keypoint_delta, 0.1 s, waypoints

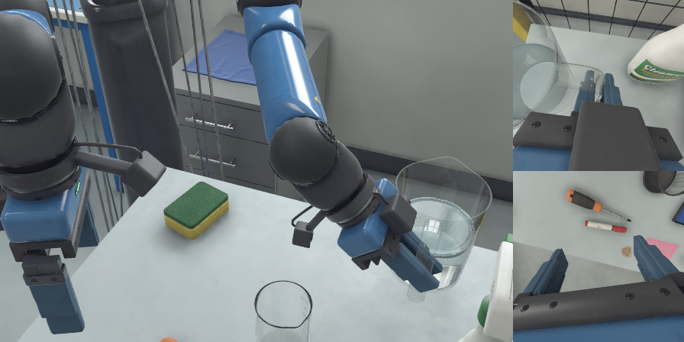R -181 424 367, 0 100 0, 9 0 -100, 94. L 197 553 474, 69 69 -22, -38 9 -92, 14. Camera 1568, -1 63 77, 100 2 0

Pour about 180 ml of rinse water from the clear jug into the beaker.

R500500500499500501499500501 L499494499506500516495502490
